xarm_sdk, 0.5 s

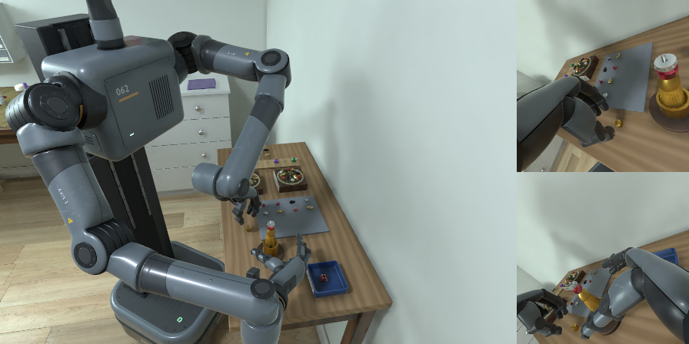R 532 -60 850, -67 70 -26, 72 69 0, 96, tips 17 -13 122, 29 106 123, 6 107 125, -13 40 66. L 394 27 820, 0 0 -100, -20 -98 0, 29, tips 17 -24 124, 26 -69 124, 6 -70 124, -13 -40 66. Base. Camera 709 -512 1441, -37 72 -59, 89 45 0
right.set_servo_cartesian([532.1, -60.0, 850.2, -179.7, -75.0, 133.2])
right.set_gripper_position(850)
right.move_thumb(16.8, -13.0, 121.8)
right.move_index(29.1, 106.5, 123.0)
right.move_middle(5.6, 107.2, 124.7)
right.move_ring(-13.1, 40.2, 66.3)
left.set_servo_cartesian([393.5, 26.9, 820.5, 179.9, -0.2, -11.7])
left.set_gripper_position(261)
left.move_thumb(16.6, -23.7, 123.6)
left.move_index(25.6, -69.5, 124.4)
left.move_middle(5.6, -69.9, 124.3)
left.move_ring(-13.1, -40.0, 66.4)
base.move(0.0, 0.0, 0.0)

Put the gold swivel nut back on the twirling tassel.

right.set_servo_cartesian([506.3, -30.6, 839.5, -179.7, -75.0, 133.2])
right.set_gripper_position(598)
right.move_thumb(16.9, 5.5, 123.7)
right.move_index(27.0, 83.8, 124.8)
right.move_middle(5.6, 88.6, 124.7)
right.move_ring(-13.3, 40.2, 66.4)
left.set_servo_cartesian([400.0, 25.9, 783.8, 179.9, -0.2, -11.7])
left.set_gripper_position(262)
left.move_thumb(16.7, -23.6, 123.6)
left.move_index(25.6, -70.3, 124.4)
left.move_middle(5.6, -69.5, 124.3)
left.move_ring(-13.2, -39.9, 66.5)
